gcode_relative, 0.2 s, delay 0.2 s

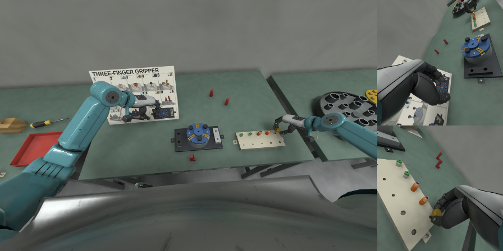R 397 -520 61, 0 0 -100, 94 35 0, 17, tips 15 30 124, 24 61 125, 6 63 125. L 466 139 171, 0 0 -100, -64 76 0, 30, tips 15 -24 124, 24 -70 125, 6 -69 125. Base. Camera 96 -5 650, 53 -4 -85, -8 -100 0

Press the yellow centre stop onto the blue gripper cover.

T1 G91 G1 X-0.2 Y0.4 Z8.1 A0.0 B0.0 C0.0 S2.3
